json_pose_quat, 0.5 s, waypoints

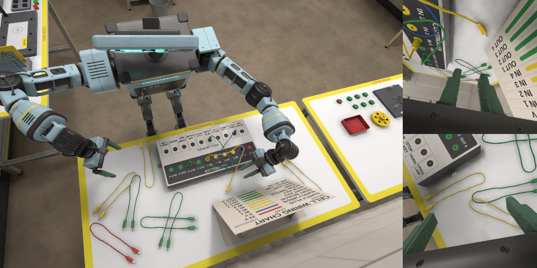R 473 -271 214, 15 45 -88, 95 -31 0, 110. L 664 245 162, 3 -71 -71, 100 4 0, 28. Base. Camera 855 -84 1056, -42 20 -88, 31 95 7
{"right": {"position": [0.473, -0.271, 0.214], "rotation": [0.142, -0.786, -0.569, -0.196], "gripper": 0.110}, "left": {"position": [0.664, 0.245, 0.162], "rotation": [0.276, 0.641, 0.665, -0.266], "gripper": 0.028}, "base": [0.000, 0.000, 0.000]}

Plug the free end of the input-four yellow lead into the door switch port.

{"right": {"position": [0.473, -0.271, 0.213]}, "left": {"position": [0.668, 0.212, 0.062], "rotation": [0.300, 0.450, 0.825, -0.163]}}
